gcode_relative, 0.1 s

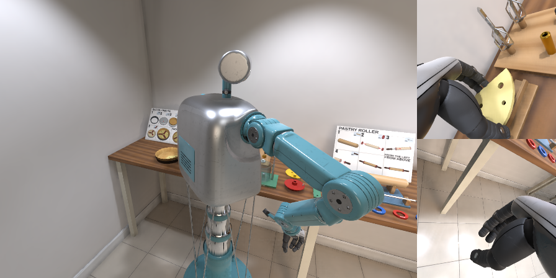R 129 -348 859, -18 0 -98, 98 0 -18, 24, tips 15 27 125, 21 67 126, 4 67 125. L 501 523 923, 0 0 -100, -99 -14 0, 70, tips 15 -5 124, 21 -89 125, 4 -90 125. Base. Camera -428 -735 1585, 42 82 -38, 89 -46 -1

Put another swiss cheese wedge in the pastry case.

T1 G91 G1 X0.0 Y0.0 Z0.0 A0.0 B0.0 C0.0 S24.3
T2 G91 G1 X0.0 Y0.3 Z4.0 A0.0 B0.0 C0.0 S54.4
